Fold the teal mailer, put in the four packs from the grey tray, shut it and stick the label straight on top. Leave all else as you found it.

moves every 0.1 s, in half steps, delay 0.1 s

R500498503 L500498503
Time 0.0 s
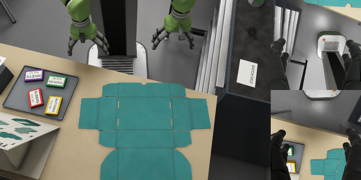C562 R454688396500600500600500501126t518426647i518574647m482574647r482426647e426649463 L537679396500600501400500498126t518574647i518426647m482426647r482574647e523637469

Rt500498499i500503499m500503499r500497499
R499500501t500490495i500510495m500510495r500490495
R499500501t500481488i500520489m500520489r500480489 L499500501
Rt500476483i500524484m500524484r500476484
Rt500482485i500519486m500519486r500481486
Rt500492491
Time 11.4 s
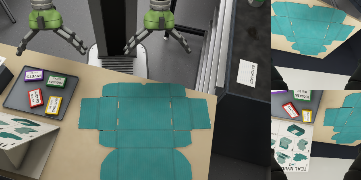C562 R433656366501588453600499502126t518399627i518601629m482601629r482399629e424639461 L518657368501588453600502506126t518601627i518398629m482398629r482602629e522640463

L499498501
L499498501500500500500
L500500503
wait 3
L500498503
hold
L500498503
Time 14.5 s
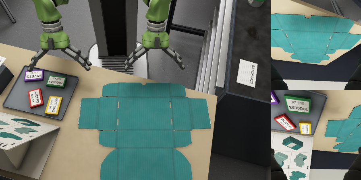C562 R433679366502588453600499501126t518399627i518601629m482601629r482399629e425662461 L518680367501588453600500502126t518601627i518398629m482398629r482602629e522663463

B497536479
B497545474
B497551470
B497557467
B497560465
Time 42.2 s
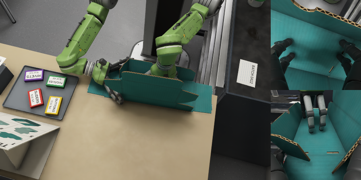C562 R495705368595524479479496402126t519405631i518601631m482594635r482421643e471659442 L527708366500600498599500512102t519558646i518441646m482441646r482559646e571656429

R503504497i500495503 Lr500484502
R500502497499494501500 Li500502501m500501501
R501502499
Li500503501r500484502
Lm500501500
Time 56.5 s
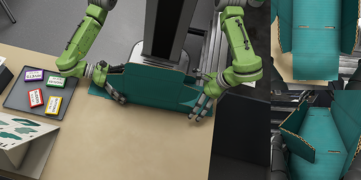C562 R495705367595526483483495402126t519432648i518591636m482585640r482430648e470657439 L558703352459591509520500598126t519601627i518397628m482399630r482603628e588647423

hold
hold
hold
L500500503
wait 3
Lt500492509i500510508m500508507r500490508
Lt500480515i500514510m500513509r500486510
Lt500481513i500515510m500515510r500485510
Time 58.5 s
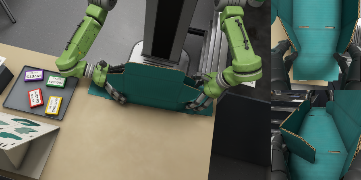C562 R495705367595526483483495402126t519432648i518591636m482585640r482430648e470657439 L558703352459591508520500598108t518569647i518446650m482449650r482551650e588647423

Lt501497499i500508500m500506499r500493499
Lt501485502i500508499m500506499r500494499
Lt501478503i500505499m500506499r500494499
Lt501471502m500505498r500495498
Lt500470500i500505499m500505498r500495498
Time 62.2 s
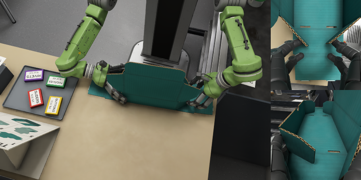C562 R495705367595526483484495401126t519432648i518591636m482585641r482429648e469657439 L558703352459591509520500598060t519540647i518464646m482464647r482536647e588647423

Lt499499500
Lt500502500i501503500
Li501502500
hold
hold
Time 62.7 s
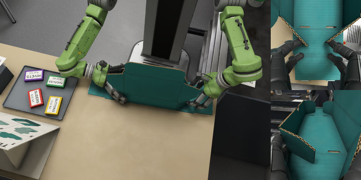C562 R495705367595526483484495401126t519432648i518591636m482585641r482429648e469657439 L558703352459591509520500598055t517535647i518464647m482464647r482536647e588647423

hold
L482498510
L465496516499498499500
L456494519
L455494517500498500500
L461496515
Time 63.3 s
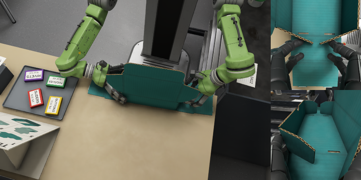C562 R495705367595526483484495401126t519432648i518591636m482585641r482429648e469657439 L552703354460591508519500598054t517535647i518465646m482464647r482536647e586647426

Rt500501501 L466496509
Rt500502502i500500501 L470496507
Rt500503502 L473496507
Rt500505502 L477496506
Rt500507502i500497502 L479498504i500499500
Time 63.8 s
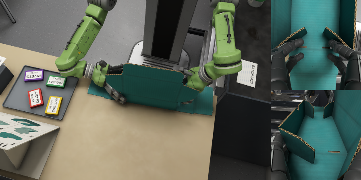C562 R494705367595526483483495401126t519430648i518593635m482585641r482429648e469657439 L543702357460591508519500598053t517534647i518466646m482464647r482536647e584647427

Ri500497501m500489505 L482500504
L484500504
hold
hold
hold
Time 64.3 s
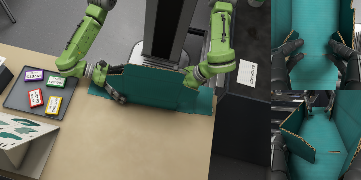C562 R495705367595526483484495401126t519432649i518591636m482586640r482430648e469657439 L539702358459591508519500598052t517534647i518466646m482464647r482536647e583647427

Li500499500
L499498501i500500499
Lt500501500i500499500m500499500r500501500
Lt500502500i500497500m500498500r500502500
L501500501t500503500i500496501m500497500r500503500
Lt500504500i500495500m500496500r500504500
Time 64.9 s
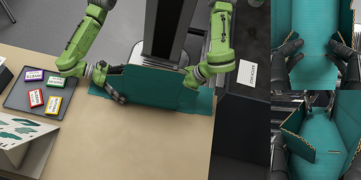C562 R495705367595526483484495401126t519433649i518591636m482586640r482430648e469657439 L539702358459591508519500598053t517535647i518466646m482463647r482537647e583647427

Lt500512500i500488500m500491500r500509500
Lt501519499i500481500m500487500r500513500
Lt501520498i500478499m500488500r500512500
Lt501516498i500482499m500493500r500510500
Ri500499501m500490505 Lt501512498i500485498r500507499
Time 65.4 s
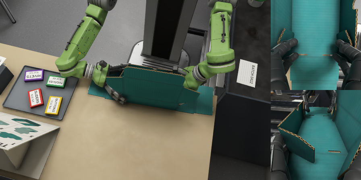C562 R495706367595526483484495401126t519431648i518593634m482587639r482430648e469657439 L539702358459591508519500598085t518552646i518451647m482449647r482550647e583647427

Ri500496503r500511503 Li500487497r500506499
Rt500509503i500494505 Li500488497
Rt500509503i500492506 Lt500506499
Ri500491506 L518492498r500502499
L551480491t499505499e514498494
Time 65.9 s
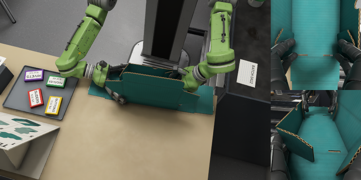C562 R495706367595526484484496401126t519429648i518596633m482588639r482430648e469657439 L539702358459591508519500598092t519555646i518447647m482448647r482555647e583647427

L578470487t499501500i500495499r500498500
L589464486t500494501i500505501m500504500r500494501
R500498506499502501500 L582466491497506503500t500489501i500514501m500511500r500488501
R500498511499504501500t500504501i500495503 L568472494492518506500t500485501i500521501m500517500r500482501
R500500517499506501500i500497502r500510503 L551482500487526507500t500501500i500499500m500496500r500502500
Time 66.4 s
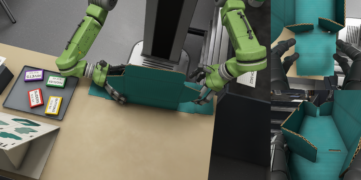C562 R495705368595526482483496402126t519435650i518591636m482587639r482432648e470658440 L559694354458590507522503597081t519548647i518452647m482455647r482548647e588644426

R500500517500506500500t500503501 L533488504485530507500i500493500
R499500518500506500500 L523494505485530507500
R500500520 L518496507486530509500
R500500520500504500500 L520498508485532510500
R502500518500506500500 L520498508485532510500
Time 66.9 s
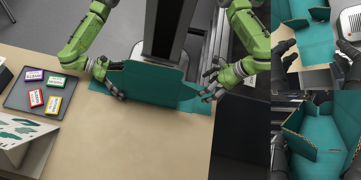C562 R494706372594526476477496403126t519434650i518591636m482587639r482432649e473662449 L568692355452587507550521584087t519552647i518449647m482448647r482552647e591644426

R502500516 L520500508486530509500
L518500510485528507500
L516500513485530507500
L511500514485530507500
L509502517483530509500
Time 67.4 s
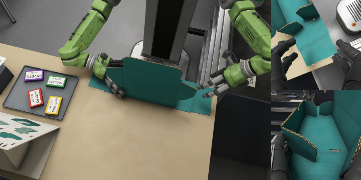C562 R495706374593526475475496403126t519434650i518591636m482587639r482432649e474663451 L572692357448585509568535565087t519552647i518449647m482448647r482552647e593645427

L507506521482530507500
L504506524483528506500
L502508527483528506500
Re499498499 L499508527483530506500e499522518
L500510525482530504500e499520518
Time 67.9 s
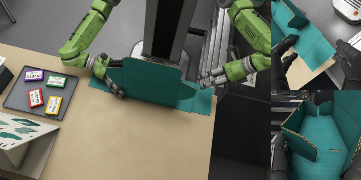C562 R495706374593526475475496403126t519434650i518591636m482587639r482432649e474663451 L574694363445583509579549537087t519552647i518449647m482448647r482552647e593648431

Re499498499 L500510525480528506500e497516520
L500508528482528507500e497512520
L503508528483530506500
L502508527483530506500
L502508527483528506500e497500520
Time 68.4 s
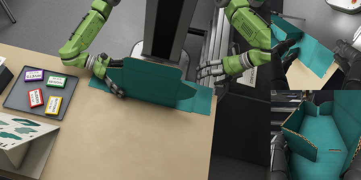C562 R495706374593526475475496403126t519435650i518591636m482587639r482432649e474663451 L574696370443582510582557505087t519552647i518449647m482448647r482552647e593653437

L502508527480528506500e496498521
L502506521484522504500
L502504513
L500500503500504500500
hold
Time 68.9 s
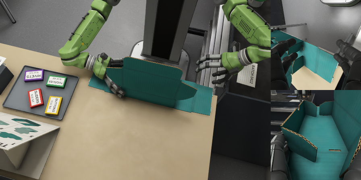C562 R495706374593526475475496403126t519435650i518591636m482587639r482432649e474662451 L574698375442581511579559483087t519552647i518449647m482448647r482552647e592653442

L501498501500500500500
Rt500494498
Rt500492497 L500500503
Rt500490496 L499500501
Rt500497499m500490505
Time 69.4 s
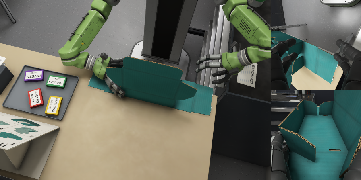C562 R495706374593526475475496403126t519428647i518591636m482587640r482432648e474662451 L574698375442581512579559483087t519552647i518449647m482448647r482552647e592653441

Rt500503501
Rt500506502
hold
hold
Rt500504502
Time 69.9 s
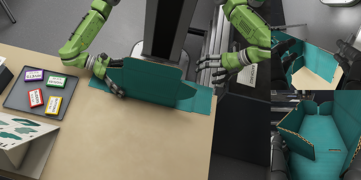C562 R495706374593526475475496403126t519429648i518591636m482587640r482432648e474662451 L574698375442581512579559483087t519552647i518449647m482448647r482552647e592653441

Rt500505503
Rt500506503
Rt500506502
R501500501499502501500
Rt500504500
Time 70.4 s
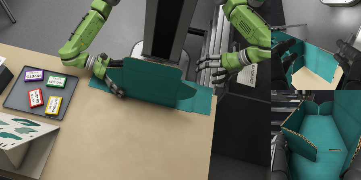C562 R494706374593526475475496403126t519433650i518591636m482587640r482432649e474662451 L574698375442581512579559483087t519552647i518449647m482448647r482552647e592653441

hold
R501500501500500500500t500498499i500487507m500485507r500508502
Rt500506501i500475511m500472510r500522504
Rt500516502i500466512m500462511r500535504
Rt500518503i500472510m500466510r500538505
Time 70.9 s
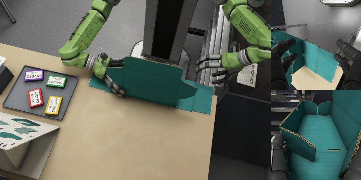C562 R495706374593526474475496403126t519433649i518585639m482583641r482430648e474662451 L574698375442581512579559483087t519552647i518449647m482448647r482552647e592653441

R500500503i500475508m500468509
Rr500536504
Rt500518503i500476508
Ri500477509r500536505
hold
L500512503t500492500i500504500m500505500r500495500
L499538507500498500500t500486500i500510500m500510500r500489500
L499554510i500511500m500511500r500488500
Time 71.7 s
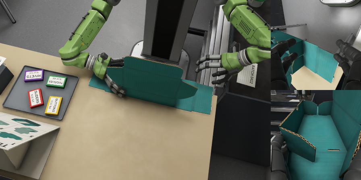C562 R495706374593526474475496403126t519434648i518585639m482583641r482431648e474662451 L574700375442581512579559483085t519550647i518449647m482449647r482551647e592654441

L499558513500498500500i500511500m500512500r500488500
Ri500478509m500469510r500537505 L494542500499498501500i500510500m500510500r500490500
L488518477500498506500t500496500i500505500m500505500r500495500
L481496468502498510500t500496500i500505500m500504500r500496500
L469480472502498516500t500498499i500504499m500504499r500496499
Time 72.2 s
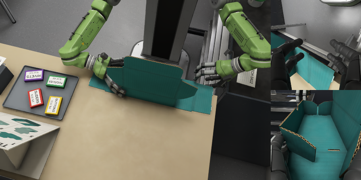C562 R495706374593526474475496403126t519434648i518585639m482583641r482431648e474662451 L573711374440579511578561485057t519537647i518464647m482465647r482535647e592660441

L456472488503500517500t500493499i500513498m500513498r500487498
L446470506503500514500t500488497i500520495m500520495r500480495
Rt500518503i500479508r500538504 L445464513500502508500t500500501i500497501m500497501r500501501
L446456515500504503500i500490502r500508502
L453448513499506499500i500488502r500512502
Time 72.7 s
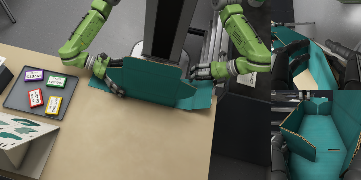C562 R494706374593526474475496403126t519434649i518585639m482584641r482432648e474662451 L561704371431572513570570486032t519527645i518479644m482479644r482524645e591658439

L456450513499506496500r500507501
L455458512500506494500
L453470513500508494500r500499500
L463480509499506496500r500495500
L483492506r500493500
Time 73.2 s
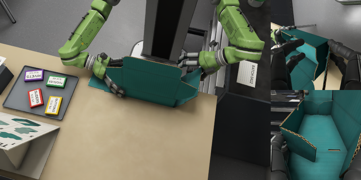C562 R494706374593526474475496403126t519435649i518585638m482584641r482432648e474662451 L548692375436575516573566482050t519533647i518467647m482467647r482540647e589654441

Rt500518503i500480508m500469509 L514492494501502507500r500492500
L549484481504502518500r500491499
L570482463506500523500r500492499
L572490447504500518500
L569498436503500514500r500496499
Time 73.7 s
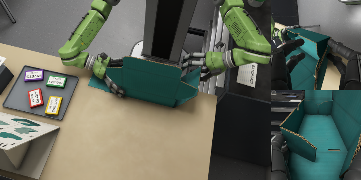C562 R494706374593526474475496403126t519435649i518586638m482584640r482432648e474662451 L555689371429568518566573483050t519533647i518467647m482467647r482533647e591651435

L564504432502500510500
Rt499518503i500481508m500469510 L563506433503500508500r500501500
L563510441501500507500r500503501
L567514454501498507500
L575520470500498506500r500502500
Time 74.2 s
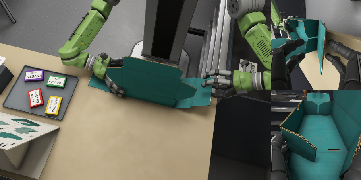C562 R494706374593526474475496403126t519435649i518586638m482584640r482432648e474662451 L572690353422559521557581485050t519533647i518467647m482467647r482531646e600645413

Rt500519504i500482508r500538504 L563534484500498503500
L534552494
L510548501499500499500
L500524503
hold
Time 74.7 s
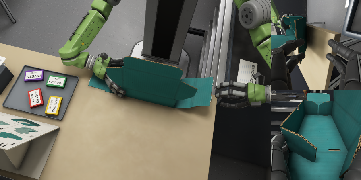C562 R495706374593526475475496403126t519435649i518586638m482584640r482433648e474662451 L584700348419555521553584486050t519533647i518467647m482467647r482533647e608646404

hold
hold
L469508509501500501500t500499500i500501500m500501500r500499500
L439516516t500493499i500509499m500510498r500491499
L425510522501502504500t500497500i500502500m500503500r500498500
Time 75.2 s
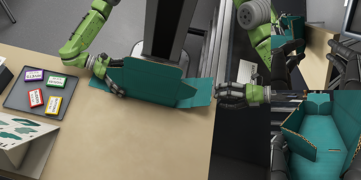C562 R495706374593526475475496403126t519435649i518586638m482585640r482433648e474662451 L580702349419555521553584486049t519532647i518467647m482468647r482533647e604649407

L422500522500502508500t500495499i500506499m500506499r500494499
L424498521502500510500t500501500i500499500m500498500r500501500
L428496519503498511500m500499500
L438490518504500513500i500498501
L446482517504500513500
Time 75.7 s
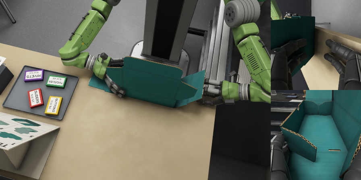C562 R495706374593526475475496403126t519435649i518587638m482585640r482433648e474662451 L561702354416549522548587487041t519529646i518472646m482472646r482528646e598654413

L453476516502500510500
L458476515i500498500
L461478512499500499500i500497501m500498501
L463484512497500492500
Rt500519503i500482508m500469511r500539504 L468494513496500482500i500492502m500493502
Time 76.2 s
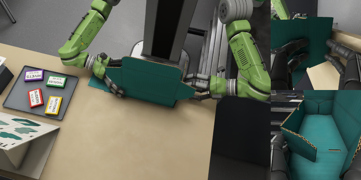C562 R494706374593526474474496403126t519436649i518587638m482585640r482433648e474662451 L549696357413544523543590488037t519529646i518477645m482476645r482529646e594654417

Rt500514502i500467512m500463511r500533504 L472500512494500472500i500488503m500489503
L472504512493500468500i500483505m500485505
L472508512491500466500i500480506m500482505
L475508512491500466500i500479505m500481505
L476510510493500468500i500478506m500479505
